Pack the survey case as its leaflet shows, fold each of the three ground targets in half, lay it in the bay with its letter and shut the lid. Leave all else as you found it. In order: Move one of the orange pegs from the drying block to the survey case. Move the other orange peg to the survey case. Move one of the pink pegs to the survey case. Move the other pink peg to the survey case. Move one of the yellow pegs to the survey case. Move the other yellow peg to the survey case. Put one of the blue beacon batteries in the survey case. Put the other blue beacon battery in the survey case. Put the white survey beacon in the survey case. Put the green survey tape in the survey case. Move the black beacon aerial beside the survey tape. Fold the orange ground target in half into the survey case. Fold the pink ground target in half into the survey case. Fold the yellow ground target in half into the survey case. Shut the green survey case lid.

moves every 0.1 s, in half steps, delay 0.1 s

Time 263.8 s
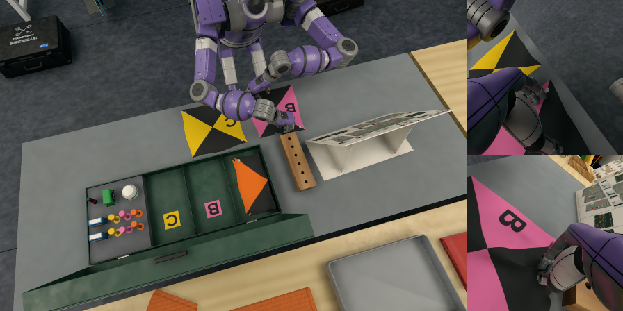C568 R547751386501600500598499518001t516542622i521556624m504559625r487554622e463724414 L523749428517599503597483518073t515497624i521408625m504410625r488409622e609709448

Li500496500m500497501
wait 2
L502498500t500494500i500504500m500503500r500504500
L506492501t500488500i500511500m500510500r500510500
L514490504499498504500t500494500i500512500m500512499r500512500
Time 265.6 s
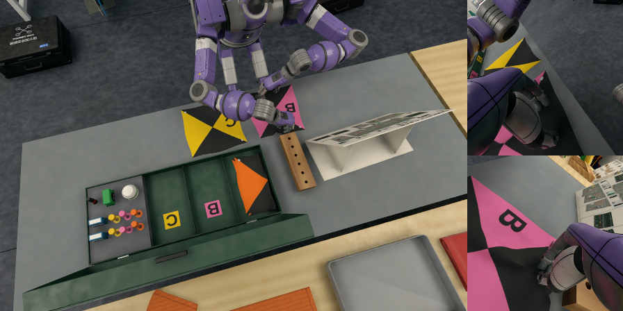C568 R547751386501600500598499518001t516542622i521556624m504559624r487554622e463724414 L536749432499600500598501520046t515484624i521422625m504422625r488422622e626714466

L500500500
hold
L500502500
hold
L500504500
L500506500
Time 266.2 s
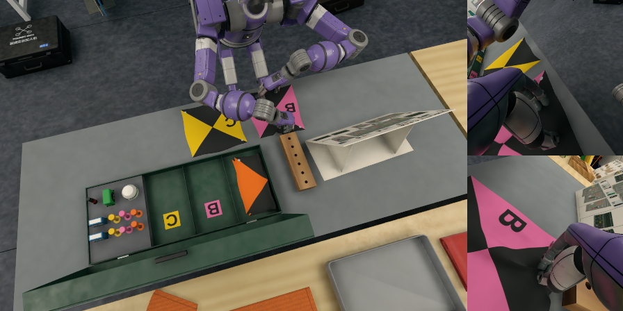C568 R547751386501600500598499518001t516542622i521556624m504559624r487554622e463724414 L536750432499600500598501520047t515484624i521422625m504422625r488422622e626715466

L500508500
L500508500
L500506500
L500506500
hold
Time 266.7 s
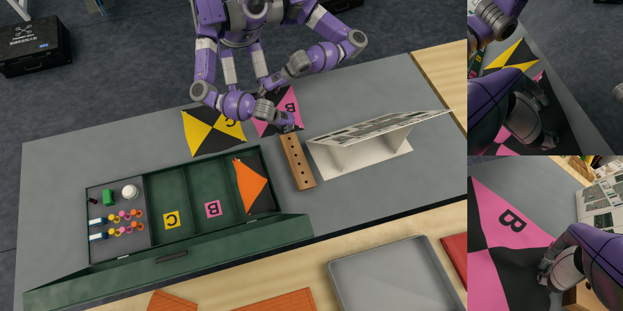C568 R547751386501600500598499518001t516542622i521556624m504559624r487554622e463724414 L536751432499600500598501520047t515484624i521423625m504422625r488422622e626715466

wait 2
Lt500495500i500504500m500505500r500505500
hold
Li500504500m500505500r500505500
Lt500495500i500504500m500505500r500505500
Lt500495500i500505500m500505500r500505500
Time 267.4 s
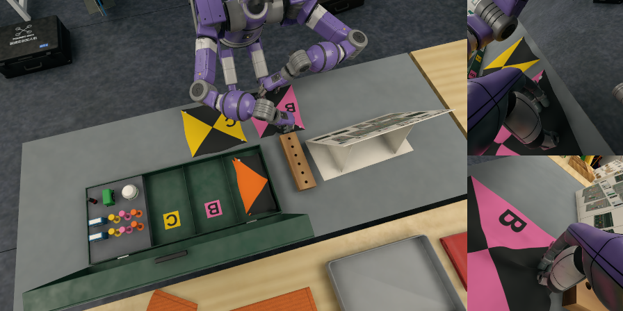C568 R547751386501600500598499518001t516542622i521556624m504559624r487554622e463724414 L536751432499600500598501521043t515484625i521425625m504427625r488427622e626715466

Lt500494500m500505500r500505500
Lt500499500i500505500m500505500r500505500
Li500505500m500505500r500505500
Li500506500m500505500r500505500
